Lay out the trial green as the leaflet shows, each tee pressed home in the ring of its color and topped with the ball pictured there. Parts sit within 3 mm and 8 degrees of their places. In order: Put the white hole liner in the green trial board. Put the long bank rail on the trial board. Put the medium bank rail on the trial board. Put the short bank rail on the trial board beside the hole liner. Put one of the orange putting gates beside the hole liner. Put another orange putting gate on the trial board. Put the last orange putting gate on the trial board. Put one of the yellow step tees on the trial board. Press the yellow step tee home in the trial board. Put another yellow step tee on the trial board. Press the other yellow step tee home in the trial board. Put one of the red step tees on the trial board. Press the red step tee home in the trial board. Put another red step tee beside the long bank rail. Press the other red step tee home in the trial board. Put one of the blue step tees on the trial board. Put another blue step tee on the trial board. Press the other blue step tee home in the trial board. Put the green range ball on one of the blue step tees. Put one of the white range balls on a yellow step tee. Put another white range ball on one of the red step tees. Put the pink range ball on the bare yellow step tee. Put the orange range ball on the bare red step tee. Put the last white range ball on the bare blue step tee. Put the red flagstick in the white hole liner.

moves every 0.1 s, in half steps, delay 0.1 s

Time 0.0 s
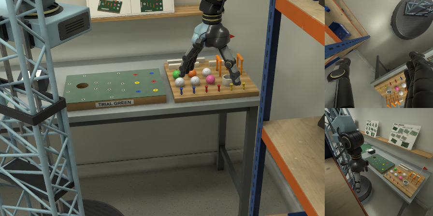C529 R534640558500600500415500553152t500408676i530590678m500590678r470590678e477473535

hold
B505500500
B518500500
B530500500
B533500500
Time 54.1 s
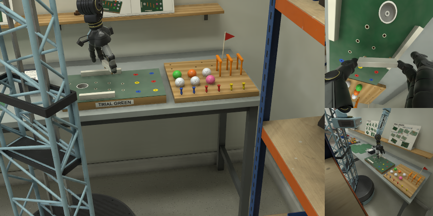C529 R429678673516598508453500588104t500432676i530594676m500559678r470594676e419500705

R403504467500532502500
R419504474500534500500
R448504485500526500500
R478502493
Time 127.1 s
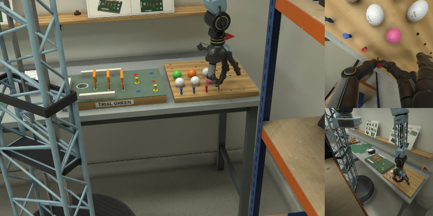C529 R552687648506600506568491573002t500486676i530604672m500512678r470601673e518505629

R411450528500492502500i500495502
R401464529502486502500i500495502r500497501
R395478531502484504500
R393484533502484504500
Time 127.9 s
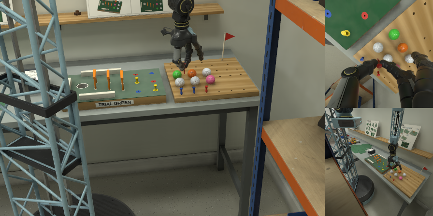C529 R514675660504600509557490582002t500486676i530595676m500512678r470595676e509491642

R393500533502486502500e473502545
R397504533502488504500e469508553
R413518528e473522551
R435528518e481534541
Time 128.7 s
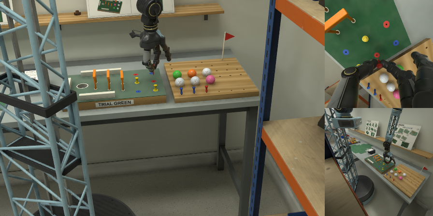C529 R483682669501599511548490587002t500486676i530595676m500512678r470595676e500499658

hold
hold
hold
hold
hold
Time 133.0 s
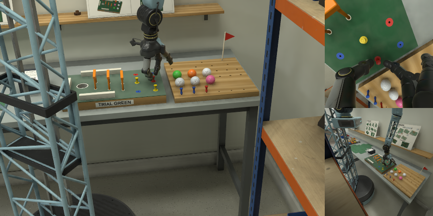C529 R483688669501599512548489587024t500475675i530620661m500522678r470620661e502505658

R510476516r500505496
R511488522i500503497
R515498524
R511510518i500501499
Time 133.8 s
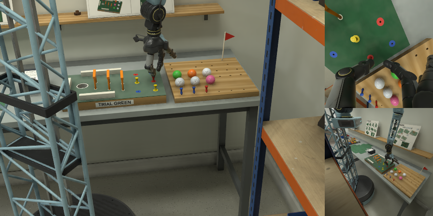C529 R486687674500599512548490587024t500475675i530625657m500522678r470624657e500504660

hold
hold
R500494500t500499501
R506484498
R524474489
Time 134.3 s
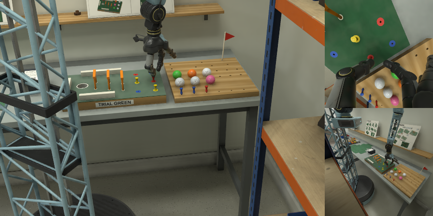C529 R486687674500599512548490587024t500475676i530625657m500522678r470624657e500502660

R545470477
R553476471500504500500
R553486469500510500500
R557492470498520500500
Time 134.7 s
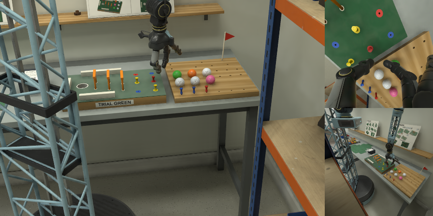C529 R493682670501599512549489587024t500475676i530625657m500522678r470624657e503498654

R565494466496528500500
R579496460496530498500
R589498454496532498500
R593500451496532498500
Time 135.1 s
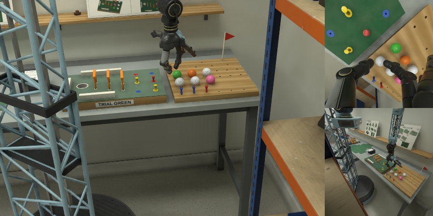C529 R507680663503600509563491577024t500475676i530625657m500522678r470624657e508496647

R591502451496532498500
R577504460498532498500
R565506466498530498500
R555508470498520498500
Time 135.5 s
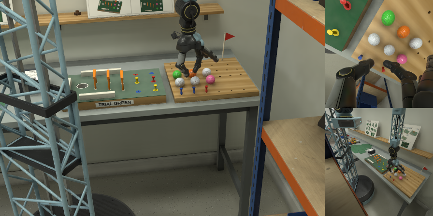C529 R527681653506600506581492558024t500475676i530625657m500522678r470624657e513497638

R555512472498510498500
R551524473
R543534477
R522536487
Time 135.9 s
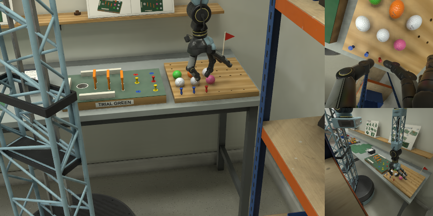C529 R538685647507600504585492552024t500475676i530625657m500522678r470624657e516503633

R508526496
R498514502
R500504500
hold
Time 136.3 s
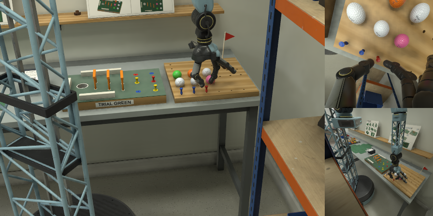C529 R540690646507600504585492553024t500475676i530625657m500522678r470624657e517507633

hold
hold
hold
hold
R498508500
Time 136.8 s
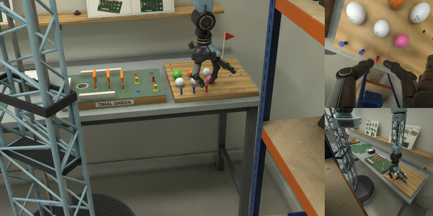C529 R540690646507600504585491553024t500475676i530625657m500522678r470624657e517507633

R498516500
R498526500
R500530500t500502500m500499500
R500526500t500506500m500495500
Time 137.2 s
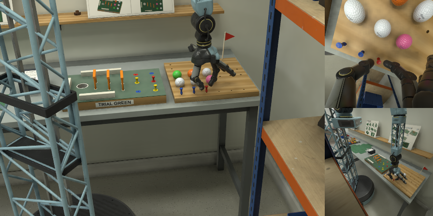C529 R540694646507600504585492553024t500475676i530625657m500522678r470624657e518510633

R500518500
Rt500506500m500495500
R500502500t500506500m500495500
Rt500506500m500495500
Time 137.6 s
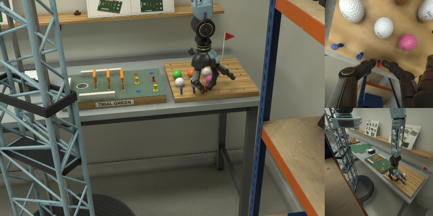C529 R540697646507600504585492553011t500482676i530625657m500516678r470624657e518514633

R500500500t500506500m500495500
Rt500506500m500495500
Rt500502499m500497499
Rt500504497i500496503m500492496r500497503
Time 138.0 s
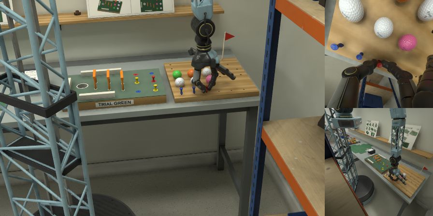C529 R540697646507600504585491553005t500486677i530625657m500514679r470624657e518514633

Rt500507496i500493506m500487494r500493506
Rt500508496i500493506m500487494
Rt500508497i500492506r500492506
R500498500i500492506r500492506
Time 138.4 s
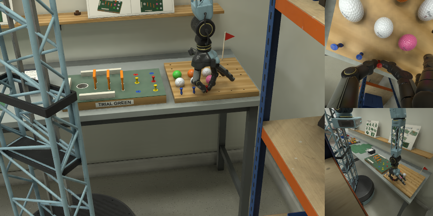C529 R540697646507600504585491553003t500487675i530618662m500513678r470618663e518514633

R500488500i500492506r500492506
R500474500i500492505r500492505
R496456504i500492505r500492505
R484442508i500492505r500492505
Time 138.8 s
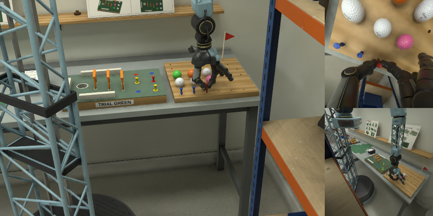C529 R540692646508600504585491553003t500487675i530607670m500512678r470607670e517509633

R459436521i500492505r500492505
R433440534i500493504r500494503
R413454548500500502500
R404466553502500502500
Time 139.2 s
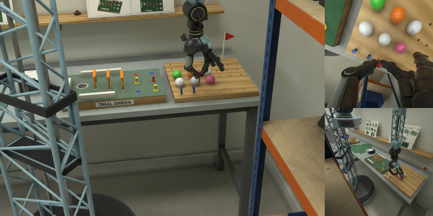C529 R528680653508600505585491553003t500487675i530599675m500513678r470599675e512496640

R400480553i500498500r500497501
R401486551502500500500e469484545
R396490555502500502500i500498501r500496501e469492545
R399492553502500502500e465494551
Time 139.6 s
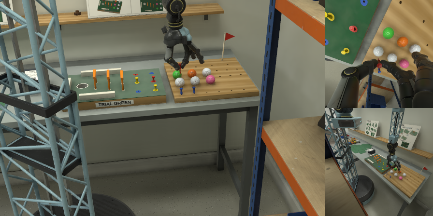C529 R507676664507600506585491552003t500487675i530596675m500512678r470596676e505492649

R400494555e458496559
R400494555502500502500e458498555
R400496555504500502500e456500555
R400496553e454504555
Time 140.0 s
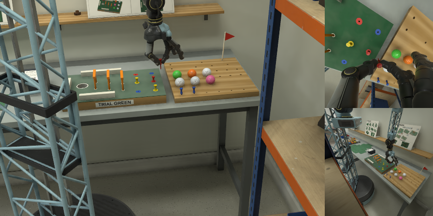C529 R486675675506599508585490552003t500487675i530596676m500512678r470594676e496491661

R398500553504498500500e454510555
R403508551e452516557
R417520544502500502500
R437528532
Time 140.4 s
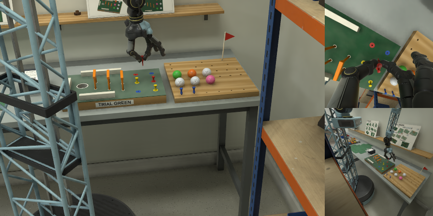C529 R468676684506599510585489552003t500487675i530596676m500512678r470594676e488493670

R465528519
R488526508
R500516502
hold
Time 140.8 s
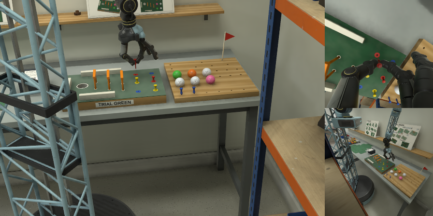C529 R462682688506599510585490552003t500487675i530596676m500512678r470594676e484500677

hold
hold
hold
hold
hold
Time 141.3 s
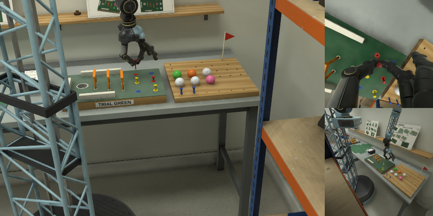C529 R462682688506599510585490552003t500487675i530596676m500512678r470594676e484500676

R500502500
R500506500
R500510502
R500510502
R500510502500500502500
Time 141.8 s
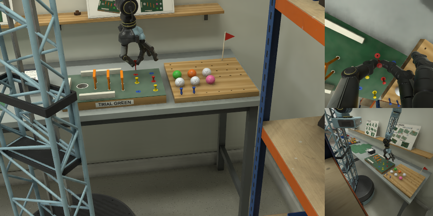C529 R461683688505599510585490552003t500487675i530596676m500512678r470594676e484502677

R500510502
R500510502
R498510500
R498510500
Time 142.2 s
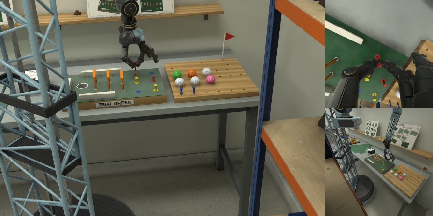C529 R462685689505599510585491552003t500487675i530596676m500512678r470594676e485504677

R500510500
R502510500
R502510500
R500510500
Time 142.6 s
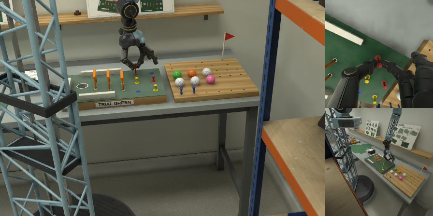C529 R461688689505599510585491552003t500487675i530596676m500512678r470594676e485507677

R500510500
R500510500
R500498500
hold
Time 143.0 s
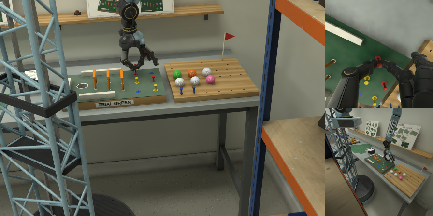C529 R461689689505599510585491552002t500487675i530596676m500513677r470594676e485507677

hold
hold
hold
hold
R500498498
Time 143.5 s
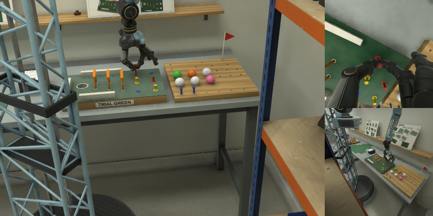C529 R461688689505599510585491552003t500487675i530596676m500513677r470594676e485507677

R500496498502500500500
R500496498508500498500
R498498498510500498500
R498500498510500498500
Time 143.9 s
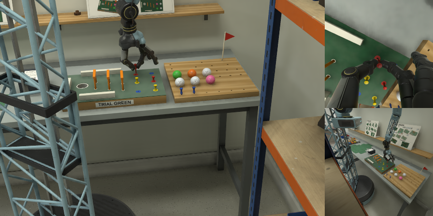C529 R461688688505599514585488552003t500487675i530596676m500513677r470594676e489508673

R498500498508500498500
hold
R500498500
hold
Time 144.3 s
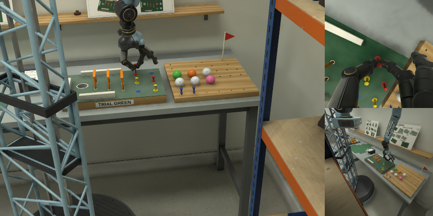C529 R461688688506598518585486551003t500487675i530596676m500513677r470594676e493510670

hold
hold
R500504500
R500510500
R500512500
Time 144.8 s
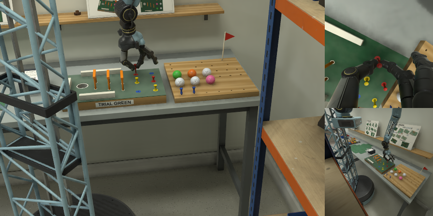C529 R461688688506598518585486551003t500487675i530596676m500513677r470594676e493511670

R500512500
R500500500
hold
hold
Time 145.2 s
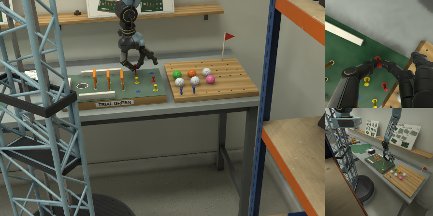C529 R461689688506598518585485551003t500487675i530596676m500513677r470594676e493511670

hold
hold
hold
R500496500
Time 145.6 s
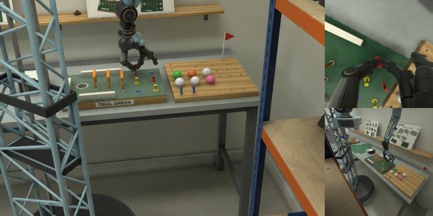C529 R461689688506598518585486551003t500487675i530596676m500513677r470594676e493511670

R500494500
R500494500504500504500
R502496500506500508500
R504496498
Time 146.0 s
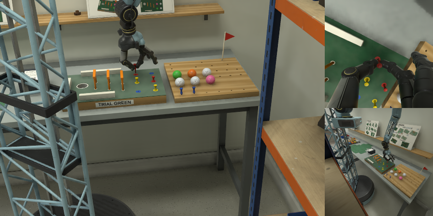C529 R461688688504598519585487551003t500487675i530596676m500513677r470594676e496510667

R500498500504500504500
R496500502502500504500
hold
hold
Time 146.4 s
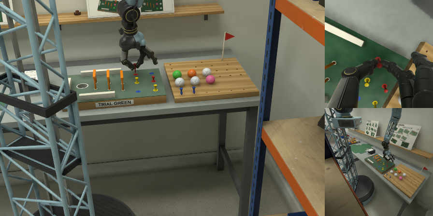C529 R461687689501598521585488551003t500487675i530596676m500513677r470594676e499511664

hold
hold
R500504500
R502508500
